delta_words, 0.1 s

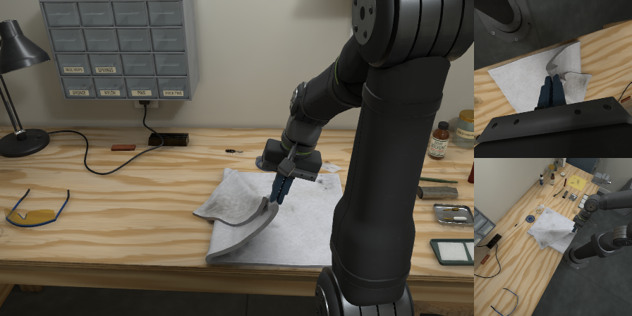R 67 582 762, -28 96 2, -96 -28 7, 3. Camera 760, -2 54 84, 100 3 0

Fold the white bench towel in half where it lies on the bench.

R right 49 down 19 near 4 tipleft 1 open 1
